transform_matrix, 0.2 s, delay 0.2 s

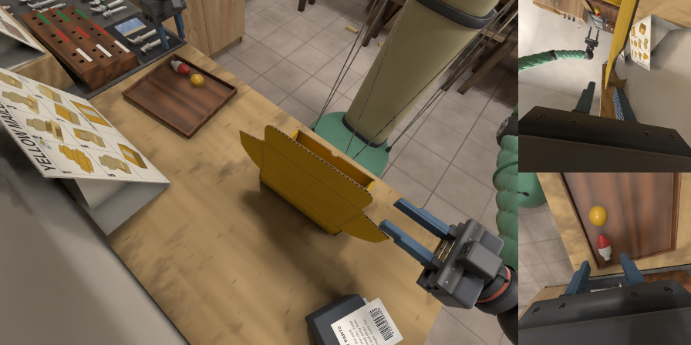R 731 -433 133, 0 0 -100, 98 19 0, 54. L 767 308 266, 13 -99 0, 99 13 -8, 34. Base. Camera 1007 244 612, -33 -32 -89, -76 65 5
right matrix: -0.186 0.983 0.001 0.731 0.983 0.186 0.004 -0.433 0.003 0.001 -1.000 0.133; gripper: 0.054
left matrix: -0.082 0.989 0.126 0.767 -0.006 0.126 -0.992 0.308 -0.997 -0.082 -0.004 0.266; gripper: 0.034
base: 0.000 0.000 0.000

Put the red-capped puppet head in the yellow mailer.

right matrix: -0.224 0.975 0.000 0.734 0.975 0.224 0.003 -0.439 0.003 0.000 -1.000 0.057
left matrix: -0.082 0.989 0.126 0.767 -0.007 0.126 -0.992 0.308 -0.997 -0.082 -0.004 0.266
base: 0.000 0.000 0.001
